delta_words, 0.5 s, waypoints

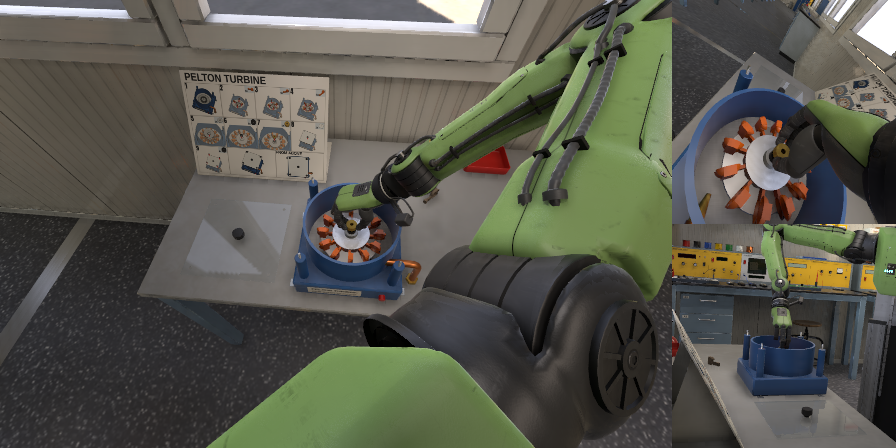R 36 572 366, 0 100 1, -96 0 27, 17, tips 16 29 124, 24 61 125, 6 62 125, -10 44 55. Base. Head -37 57. Camera 706, 0 84 54, 100 0 0

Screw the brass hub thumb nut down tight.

R right 2 up 3 away 1 tipnear 3 cw 20 close 15t502518495i498492497m499490496r500499500 B500500500
